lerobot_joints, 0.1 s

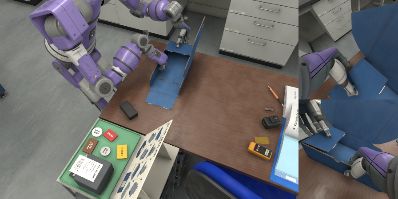R joints 52 8 -68 114 2 -90 72, 359 122 783, -12 23 -97, 99 9 -10, 0, tips 15 38 124, 21 50 125, 4 52 125, -13 51 120. L joints 29 36 -3 123 23 -105 98, 428 294 815, 14 -41 -90, -27 -89 37, 74, tips 14 11 122, 22 -68 129, 2 -86 128, -17 -87 124. Torso joints 409. Base. Camera 768 -765 1771, -29 52 -80, 90 44 -4
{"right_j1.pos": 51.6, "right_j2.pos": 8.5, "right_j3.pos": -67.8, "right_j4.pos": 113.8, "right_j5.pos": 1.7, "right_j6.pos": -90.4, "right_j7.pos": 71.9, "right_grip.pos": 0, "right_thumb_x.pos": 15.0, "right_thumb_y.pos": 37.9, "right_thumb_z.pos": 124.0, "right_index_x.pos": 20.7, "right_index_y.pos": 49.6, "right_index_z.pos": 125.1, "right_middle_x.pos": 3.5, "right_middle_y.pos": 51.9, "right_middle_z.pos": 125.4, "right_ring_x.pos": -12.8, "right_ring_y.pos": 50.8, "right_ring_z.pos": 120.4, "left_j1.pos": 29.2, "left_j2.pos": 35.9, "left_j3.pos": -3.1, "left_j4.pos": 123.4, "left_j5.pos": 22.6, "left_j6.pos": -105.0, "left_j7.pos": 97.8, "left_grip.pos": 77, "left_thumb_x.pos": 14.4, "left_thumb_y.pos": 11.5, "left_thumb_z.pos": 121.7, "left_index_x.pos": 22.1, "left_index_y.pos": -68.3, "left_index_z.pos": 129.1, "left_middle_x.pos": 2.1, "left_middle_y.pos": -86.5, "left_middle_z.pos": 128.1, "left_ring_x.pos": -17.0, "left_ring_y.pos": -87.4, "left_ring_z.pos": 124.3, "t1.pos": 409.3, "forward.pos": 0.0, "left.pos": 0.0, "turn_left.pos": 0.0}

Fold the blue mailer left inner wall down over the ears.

{"right_j1.pos": 51.5, "right_j2.pos": 8.4, "right_j3.pos": -68.0, "right_j4.pos": 113.2, "right_j5.pos": 1.5, "right_j6.pos": -90.0, "right_j7.pos": 72.0, "right_grip.pos": 1, "right_thumb_x.pos": 19.5, "right_thumb_y.pos": 66.7, "right_thumb_z.pos": 111.1, "right_index_x.pos": 19.3, "right_index_y.pos": 30.8, "right_index_z.pos": 116.1, "right_middle_x.pos": 3.6, "right_middle_y.pos": 50.7, "right_middle_z.pos": 124.9, "right_ring_x.pos": -12.2, "right_ring_y.pos": 47.5, "right_ring_z.pos": 118.7, "left_j1.pos": 29.2, "left_j2.pos": 35.9, "left_j3.pos": -3.2, "left_j4.pos": 123.3, "left_j5.pos": 22.4, "left_j6.pos": -104.8, "left_j7.pos": 97.9, "left_grip.pos": 68, "left_thumb_x.pos": 13.9, "left_thumb_y.pos": 10.2, "left_thumb_z.pos": 122.0, "left_index_x.pos": 21.6, "left_index_y.pos": -65.5, "left_index_z.pos": 128.5, "left_middle_x.pos": 3.1, "left_middle_y.pos": -77.5, "left_middle_z.pos": 129.1, "left_ring_x.pos": -15.0, "left_ring_y.pos": -75.4, "left_ring_z.pos": 124.3, "t1.pos": 409.1, "forward.pos": 0.1, "left.pos": 0.2, "turn_left.pos": 0.0}
